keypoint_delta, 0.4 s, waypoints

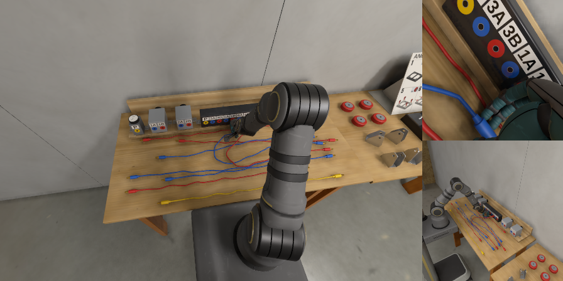R 113 690 526, 10 99 5, -22 -3 97, 20, tips 12 23 105, 20 56 106, 6 54 105. Base. Head -9 55. Camera 1553, 0 82 58, 100 0 0

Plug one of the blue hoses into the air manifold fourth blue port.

R499501503495500520504501482t500508500i500491500m500491500 B500500500 E500500
